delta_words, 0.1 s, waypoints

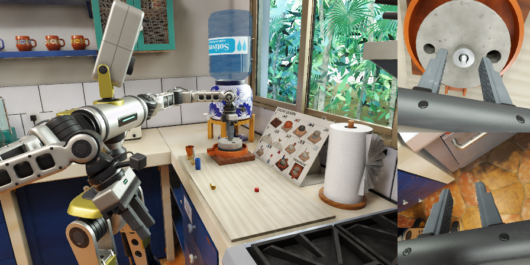R -123 335 484, 50 87 -3, -5 0 -100, 31. L 153 393 1356, 1 100 0, 22 0 -98, 42. Base. Camera 531, -1 27 96, 100 4 0

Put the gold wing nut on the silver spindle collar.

R right 0 tipaway 0 L up 30 near 1 tipaway 0 B500500500
